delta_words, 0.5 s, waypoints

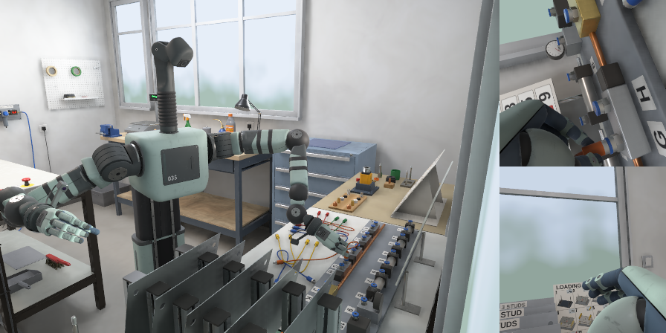R -339 310 675, 91 41 3, 23 -45 -86, 81, tips 13 -10 103, 18 89 104, 3 90 105, -11 90 102. L 309 561 1031, 77 62 13, -25 10 96, 0, tips 12 -32 104, 13 -52 106, 6 -38 53, -9 -37 47. Base. Camera 632, 0 25 97, 100 1 0

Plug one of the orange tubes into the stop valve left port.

R right 2 near 1 tipaway 0 L left 6 up 6 near 1 tipaway 1 tipleft 1 open 3t499503500i499499500m500500500r500501500 B500500500
